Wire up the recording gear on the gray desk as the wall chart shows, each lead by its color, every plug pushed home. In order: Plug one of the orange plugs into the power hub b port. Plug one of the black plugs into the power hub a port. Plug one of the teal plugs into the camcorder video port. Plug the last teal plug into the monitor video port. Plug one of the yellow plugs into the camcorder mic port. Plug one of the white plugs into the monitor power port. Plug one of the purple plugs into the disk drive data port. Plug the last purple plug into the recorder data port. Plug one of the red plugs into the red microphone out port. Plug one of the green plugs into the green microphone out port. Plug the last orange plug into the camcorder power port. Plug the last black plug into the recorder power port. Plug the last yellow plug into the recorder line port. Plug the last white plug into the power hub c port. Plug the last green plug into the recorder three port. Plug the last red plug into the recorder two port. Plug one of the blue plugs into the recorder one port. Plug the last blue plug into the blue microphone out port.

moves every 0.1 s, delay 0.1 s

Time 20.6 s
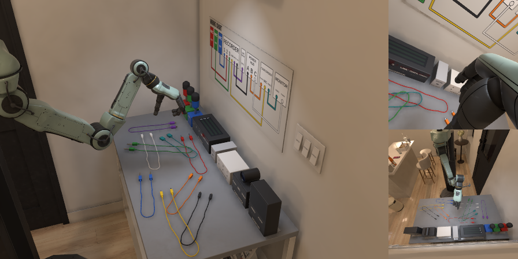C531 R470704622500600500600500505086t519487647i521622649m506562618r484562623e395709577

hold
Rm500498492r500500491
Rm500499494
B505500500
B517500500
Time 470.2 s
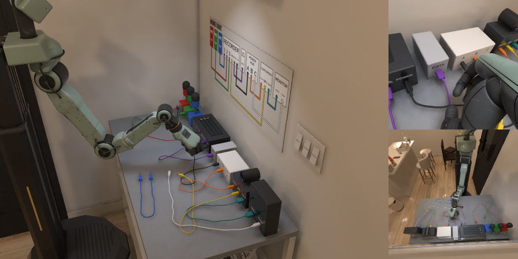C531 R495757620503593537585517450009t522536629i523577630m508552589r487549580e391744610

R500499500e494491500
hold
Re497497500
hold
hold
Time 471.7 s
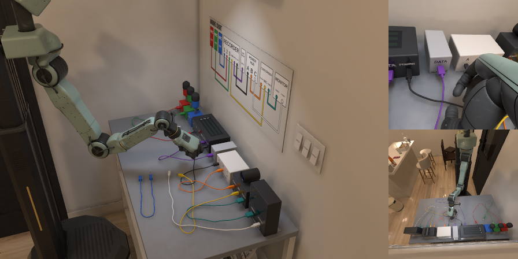C531 R492758614497594535596512476009t522536629i523577630m508552589r487549580e387740606

R496504487499483497500
R495504487499483498500
R495503487498483498500
R496503487498483497500
R496502488499482497500
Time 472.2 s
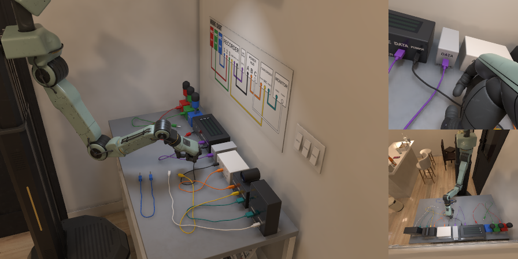C531 R489760606491595529599506509009t522536629i523577630m508552589r487549580e387739600

R495503488499483498500
R495503487499483498500
R495503488499483497500
R495503487498483497500
R495503487498483498500
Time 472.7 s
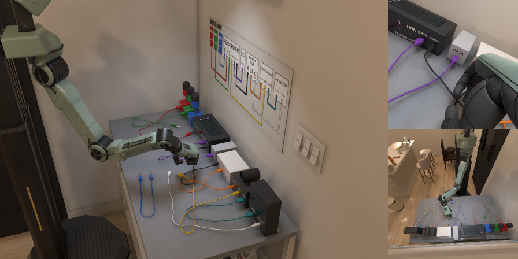C531 R486762599488596523591501542009t522536629i523577630m508552589r487549580e391737595

R496503488499483498500
R496504488499483498500
R495503487498483497500
R495503488498484497500
R496508491499488499500
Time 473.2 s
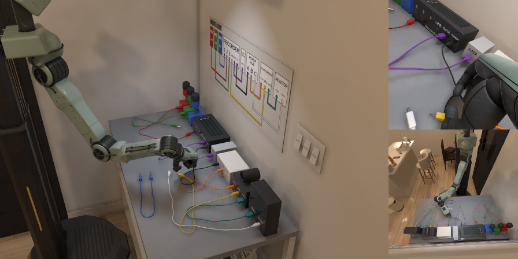C531 R483764591487598516572499569009t522536629i523577630m508552589r487549580e396733589

R498512495499492500500
R499512498
R500509500500499500500
R500505500
hold
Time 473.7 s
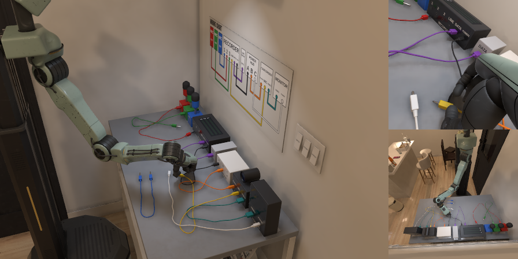C531 R482769589486598513564499576009t522536629i523577630m508552589r487549580e398732588

hold
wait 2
R499501501
R499502501
R499503501500499499500
R500504501
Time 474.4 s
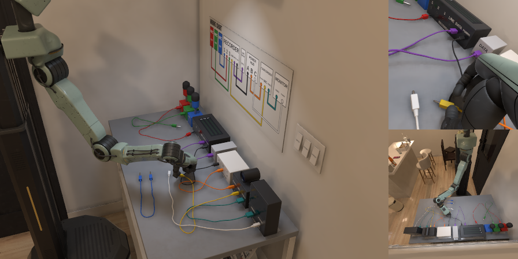C531 R482770589486598513565499576009t522536629i523577630m508552589r487549580e397732588

R500505501
R500506501
R500506501
R500505500
R500505500
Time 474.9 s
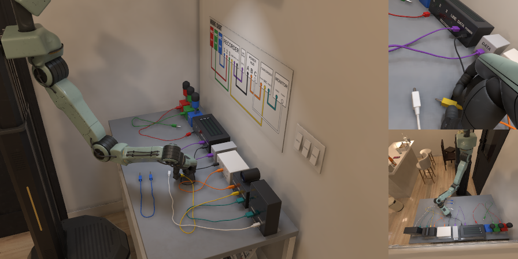C531 R482773590486598513564498577009t522536629i523577630m508552589r487549580e397733588

R499505500
R499503500
R500502500
hold
hold
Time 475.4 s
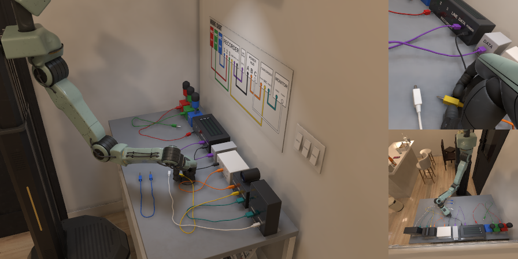C531 R482775590486598513564498577009t522536629i523577630m508552589r487549580e396733588

hold
Rt500502500i500497500
Rt500504500i501495500
hold
Rt500503500i501495500
Ri500495500
Ri500495500
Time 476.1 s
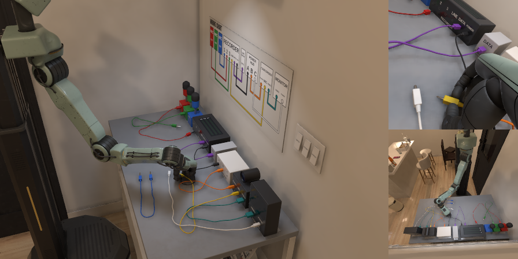C531 R482775590486598513564498577002t522540629i525571631m508552589r487549580e396733589

Rt500498500i500499500
Rt500504497i501496497m500500499r500500498
Rt501512494i502490494m500500496r500500496
Rt502516492i503486492
Rm500500496r500500496
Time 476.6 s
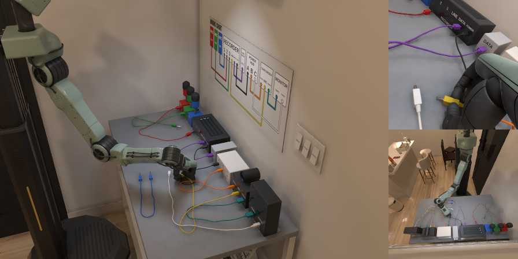C531 R482775590486598513564498577000t522541627i525568630m508552586r487549577e396733589

Rt502516493i502485492m500500496r500500497
Rm500500496r500500497
Ri500485491m500500496r500500497
Rm500500496r500501497
hold
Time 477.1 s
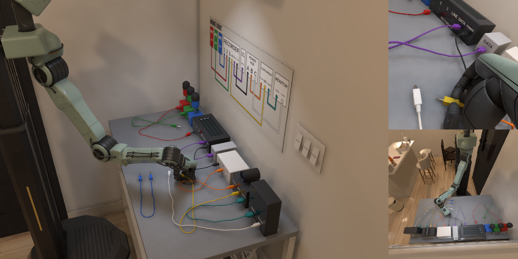C531 R482775590486598513564498577000t521542628i525568631m508552580r487549572e396733589

Rm500501497r500501497
hold
hold
Rt503515492m500501499r500502498
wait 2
R500498500
